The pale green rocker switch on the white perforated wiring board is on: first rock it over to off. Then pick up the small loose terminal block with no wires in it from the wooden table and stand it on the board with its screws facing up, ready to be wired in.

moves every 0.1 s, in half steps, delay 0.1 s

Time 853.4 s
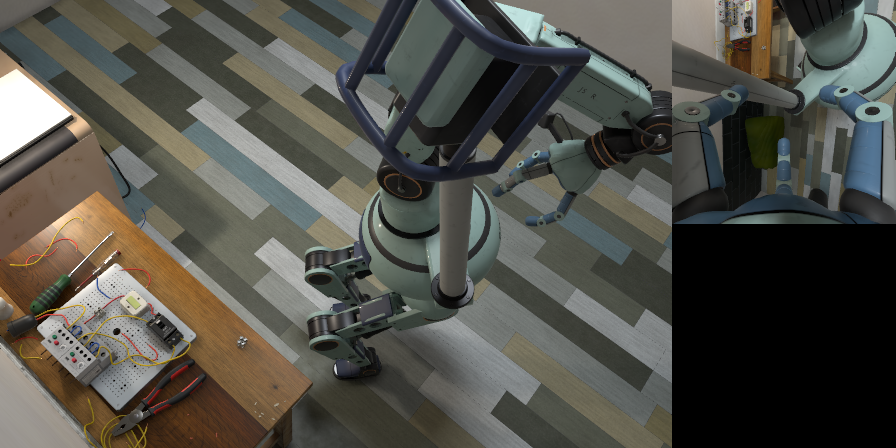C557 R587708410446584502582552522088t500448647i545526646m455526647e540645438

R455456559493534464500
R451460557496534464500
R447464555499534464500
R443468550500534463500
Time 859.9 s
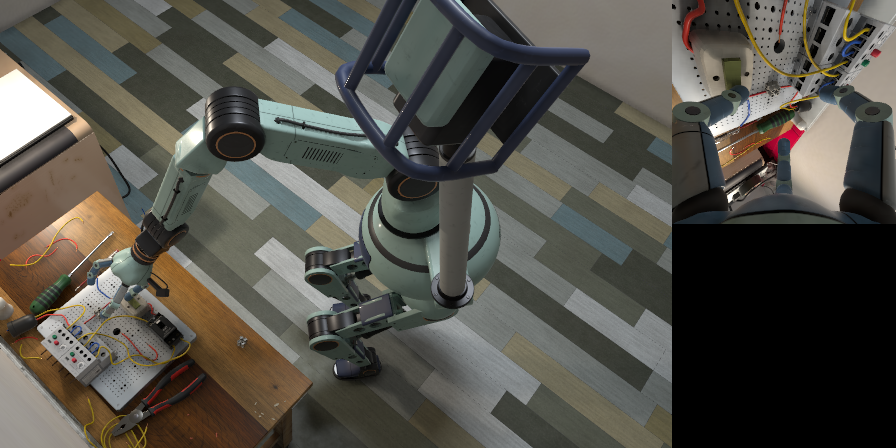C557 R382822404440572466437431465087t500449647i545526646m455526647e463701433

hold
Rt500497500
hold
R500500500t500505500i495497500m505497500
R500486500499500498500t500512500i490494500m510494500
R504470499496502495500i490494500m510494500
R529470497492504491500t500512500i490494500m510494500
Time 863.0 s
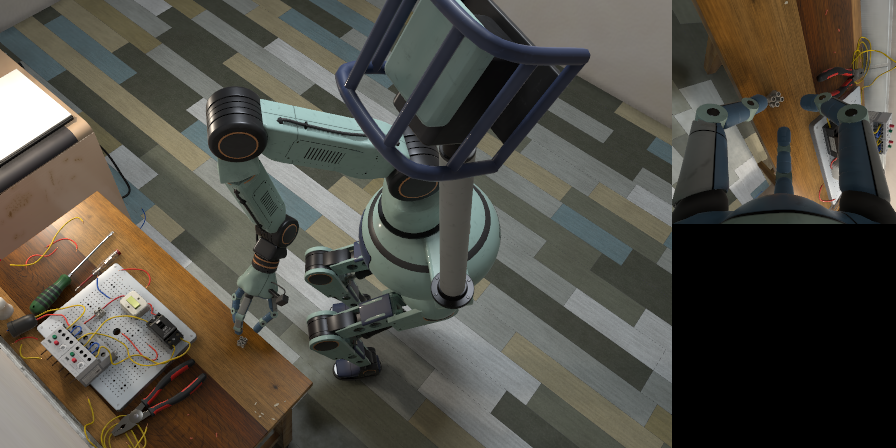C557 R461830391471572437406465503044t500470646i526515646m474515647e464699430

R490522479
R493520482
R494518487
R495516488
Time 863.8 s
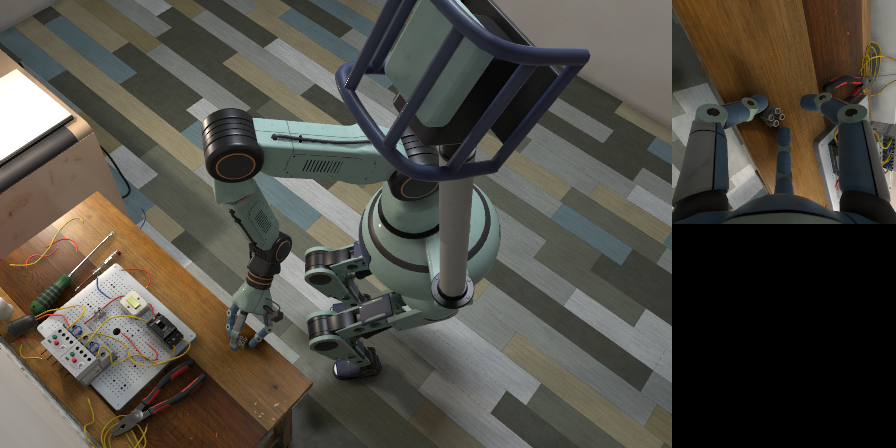C557 R458837385472572436406465501044t500470646i526515646m474515647e462706425

R500502500t500511500i490494500m510494500
hold
R500502500t500511500i490495500m510494500
R500502500t500503499i495497498m505497498
R500502500t500507497i491495496m509495495
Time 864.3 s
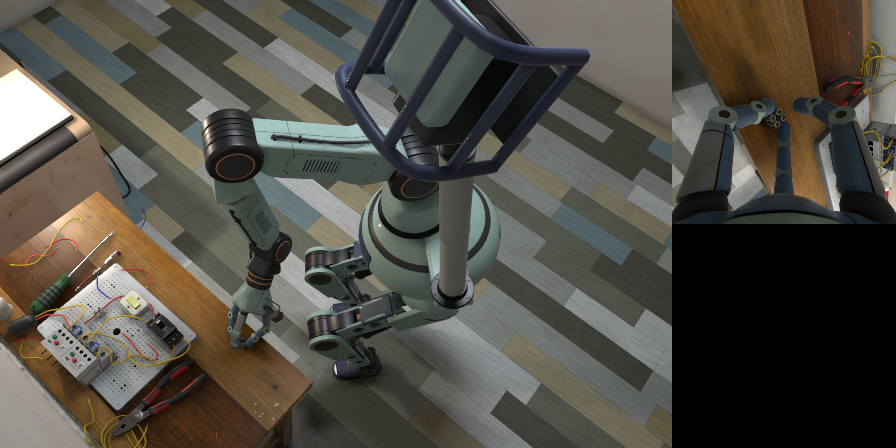C557 R458837385472572436406465501024t500480647i517510647m482510647e462707425

R500502500t500510495i488493493m513492492
R500502500m511492494
Rt500510496m509490495
Ri498499499m507488495
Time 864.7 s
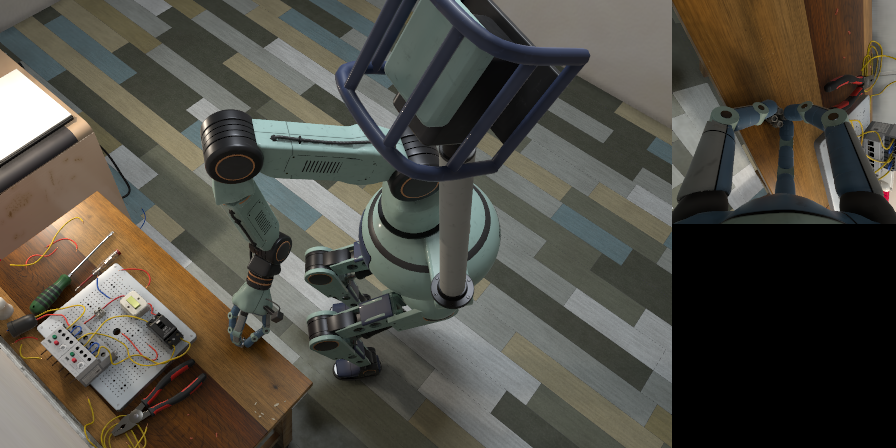C557 R458838385472572436406465501012t500482646i506503641m488511645e461707425

hold
R500498500m506487495
R500490500
R500480500
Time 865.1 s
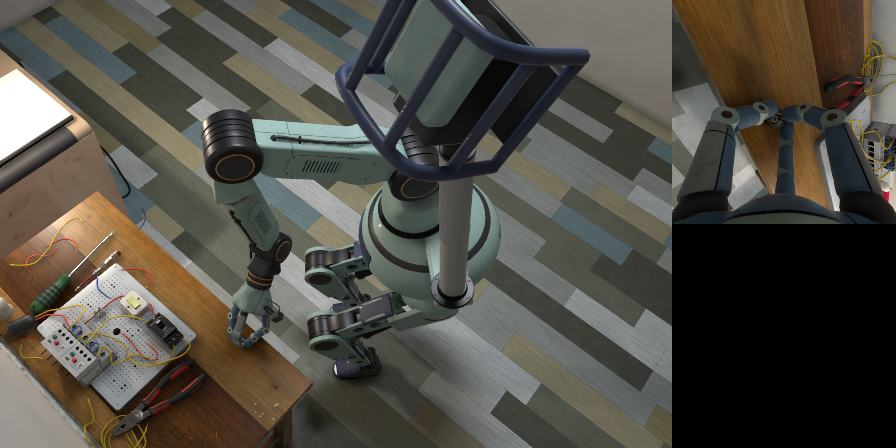C557 R458837385472572436406465501011t500482646i506503641m487511645e462706425

R500468500
R500460500
R500466500m506487495
R500476500
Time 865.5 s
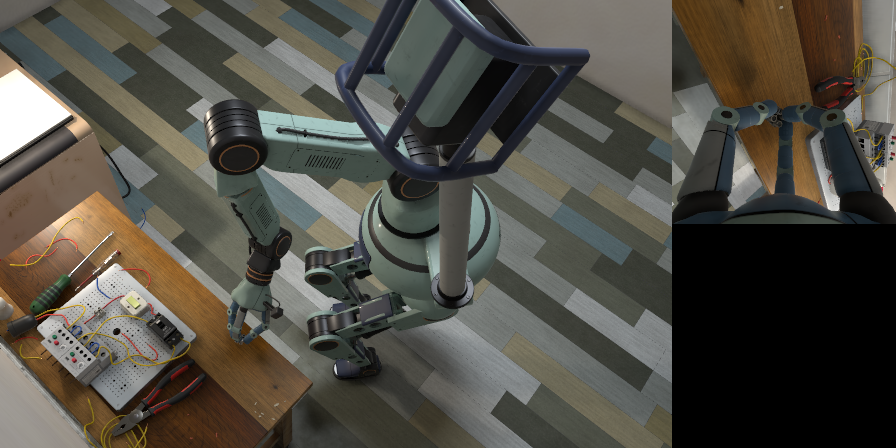C557 R458831385472572436406465501011t500482646i506503641m487510645e464700426

R500488500
hold
hold
R487496506500502500500t500509496i501500501m506488495
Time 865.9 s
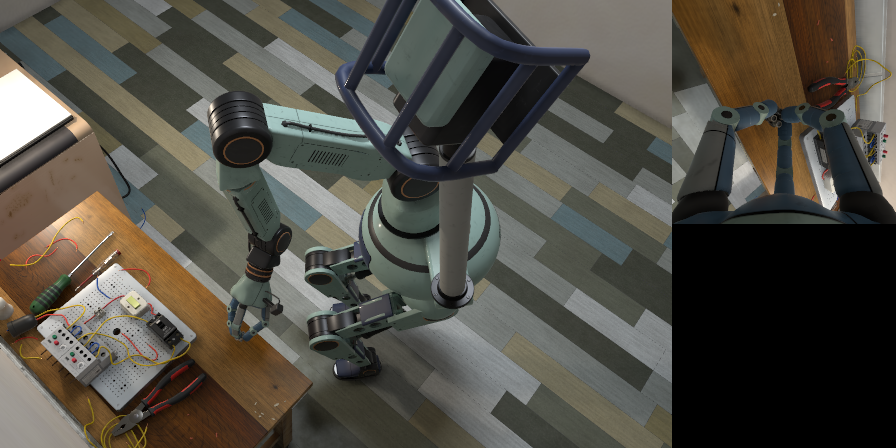C557 R458828385472572436406465501011t500482646i505503640m485510646e466697426

R470490514500504500500
R451486523500508500500
R435484531500512500500
R423484539500514500500t500508496i500501500
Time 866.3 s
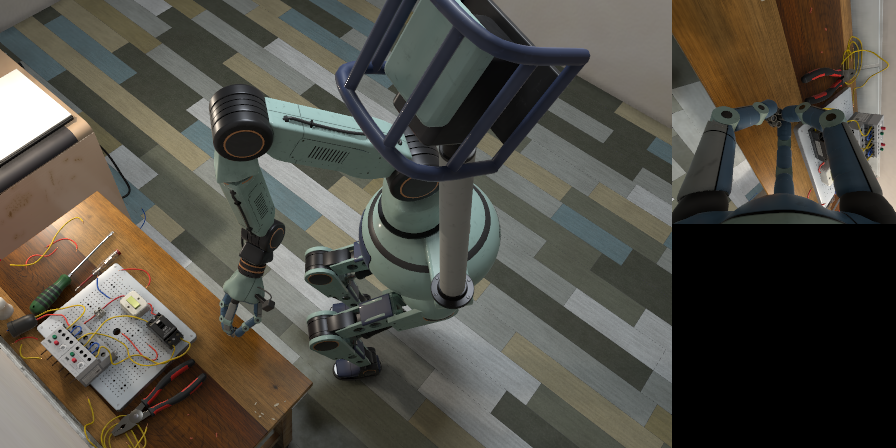C557 R450826389469572438406465506012t500482646i505503641m484509646e467693431

R414486544500516500500m506489495
R411492543500518500500
R410498542500518500500
R411500543501516502500t500510496i499499500m509489495
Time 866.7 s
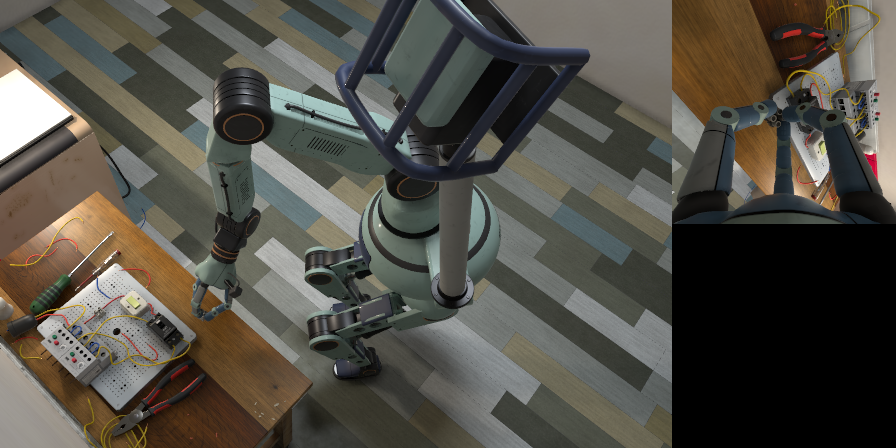C557 R433823397463572441407465516012t500482646i505504641m484509646e467692436

R412500545501516502500i499499499m510489494
R411500543500518500500
R411500543500518500500t500509496
R408500543501518502500t500508496i501500501m509489494
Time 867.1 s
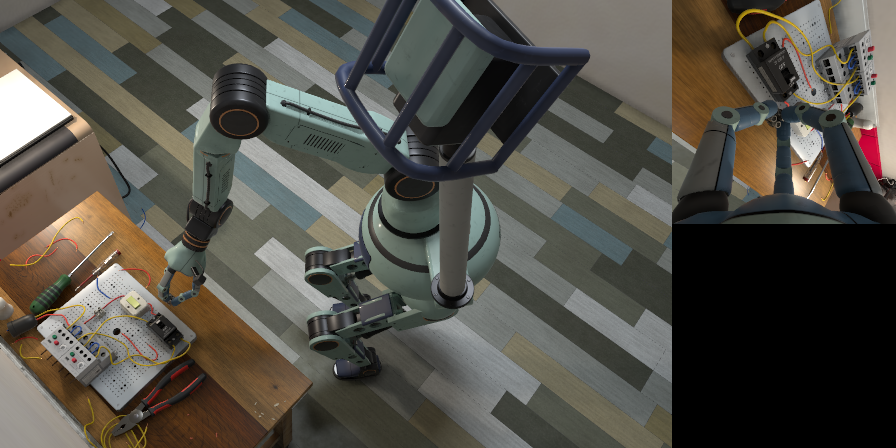C557 R413823407456572446410466527011t500483646i504503640m483509647e465695441

R411500543501516502500
R411498543500516500500i502501501m509490494
R413500542500518500500t500507497
R415504542501518502500m508490495
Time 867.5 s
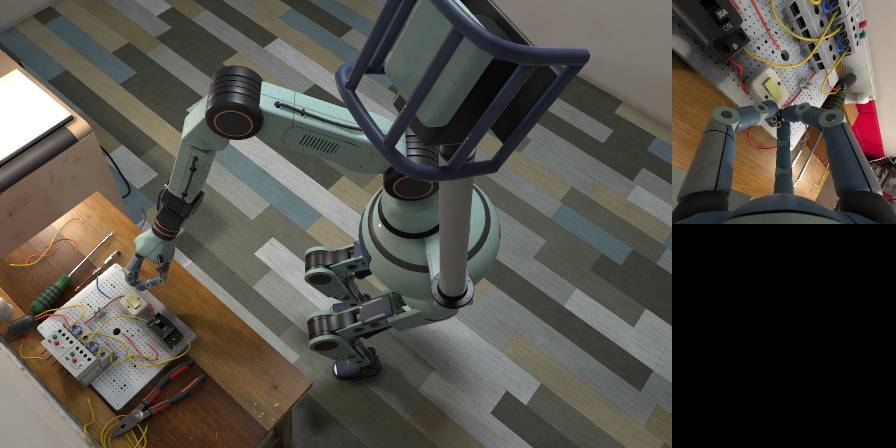C557 R393823416450572452414466538012t500483646i505503641m483509647e462700445

R423512539501516502500
R450528524t500509496i499499499m509489494
R479542510501504502500
R494540502
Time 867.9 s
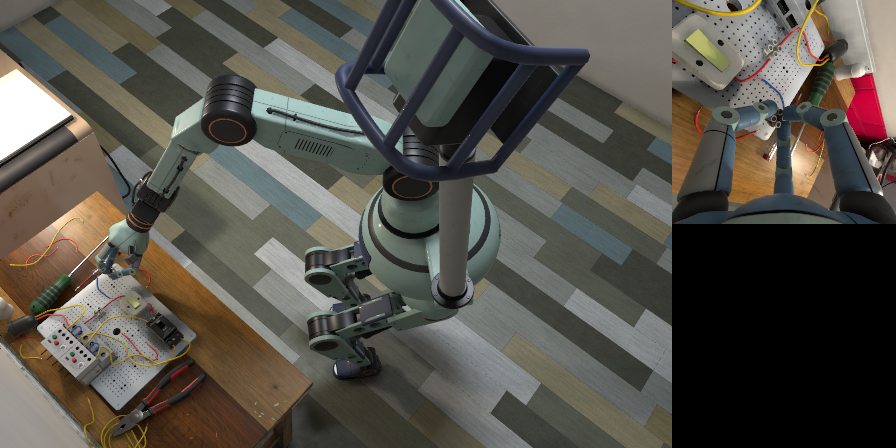C557 R376828424445572457418466546012t500483646i506503641m484509646e458712447

R500528500
R500520500
R500514500
R500508500
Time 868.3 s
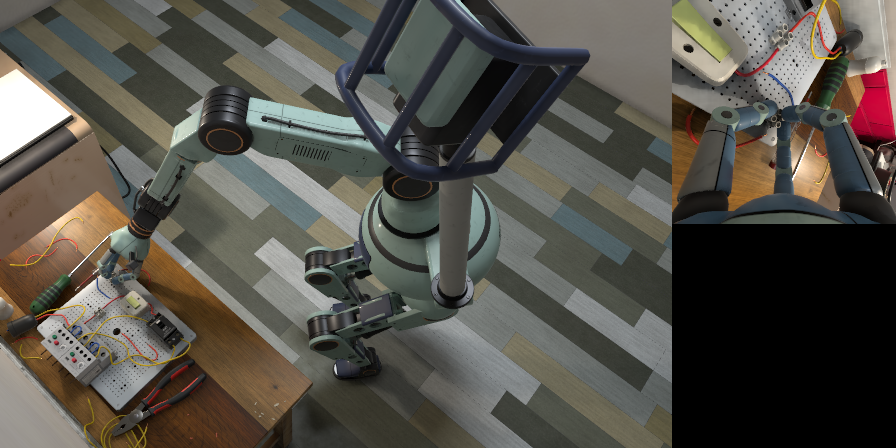C557 R376833424445572458419465547012t500483646i505503640m484509646e457715447

hold
Ri499500500m509488494
hold
R500502500t500507497m508492496
Rt500502499m502497499
R500500500t500499500i502501500m499500500
